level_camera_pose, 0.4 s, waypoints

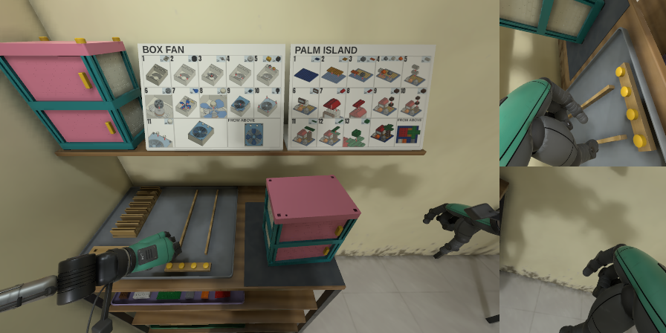R 504 425 256, -7 100 2, 27 0 96, 49, tips 15 3 125, 15 90 125, 6 43 74, -10 40 66, -21 39 60. L -242 520 249, -17 84 51, -93 3 -36, 13, tips 15 -27 124, 16 -66 125, 6 -43 74, -10 -40 66, -21 -39 60. Base. Head -6 36. Camera 1428, 0 61 79, 100 0 0
R626606314493600502527500596049t500500500i500500500m500500500r500500500l500500500 L440630312483584551407503464013t500500500i500500500m500500500r500500500l500500500 B500500500 E500500

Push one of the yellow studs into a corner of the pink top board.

R626606314493600502527500596048 L435641311486582556403500475014t500501500i500499500l501500500
